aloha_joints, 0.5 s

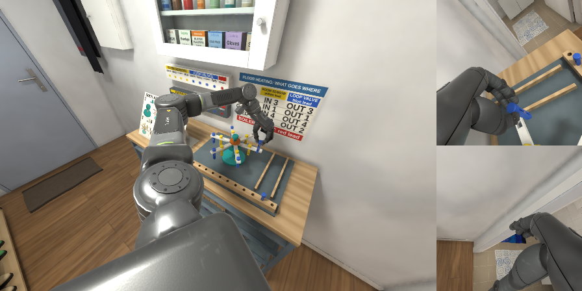R joints 126 22 -75 54 -100 102 -149, 542 -175 609, -1 0 -100, 100 0 -1, 96, tips 15 -12 123, 21 106 124, 4 106 125, -13 107 122, -28 104 102. L joints 79 82 -78 82 120 -71 -60, 428 471 212, -1 -1 -100, -57 82 -1, 10, tips 15 -34 124, 24 -59 126, 6 -60 125, -9 -41 57, -21 -40 52. Torso joints 392. Base. Head 65 40. Camera 29 80 633, 32 69 -65, 90 -43 0
[1.380, 1.424, -1.364, 1.426, 2.100, -1.233, -1.053, 0.11, 0.015, -0.034, 0.124, 0.024, -0.059, 0.126, 0.006, -0.060, 0.125, -0.009, -0.041, 0.057, -0.021, -0.040, 0.052, 2.198, 0.387, -1.301, 0.946, -1.737, 1.775, -2.602, 1.00, 0.015, -0.012, 0.123, 0.021, 0.106, 0.124, 0.004, 0.106, 0.125, -0.013, 0.107, 0.122, -0.028, 0.104, 0.102, 0.392, 0.000, 0.000, 0.000, 1.131, 0.706]

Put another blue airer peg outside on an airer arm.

[1.441, 1.339, -1.418, 1.253, 2.105, -1.267, -1.110, 0.00, 0.017, -0.049, 0.119, 0.022, -0.051, 0.123, 0.006, -0.053, 0.123, -0.010, -0.043, 0.056, -0.021, -0.041, 0.051, 2.199, 0.388, -1.300, 0.947, -1.736, 1.776, -2.601, 1.00, 0.015, -0.012, 0.123, 0.021, 0.106, 0.124, 0.004, 0.106, 0.125, -0.013, 0.107, 0.122, -0.028, 0.104, 0.102, 0.392, 0.000, 0.000, 0.000, 1.130, 0.706]
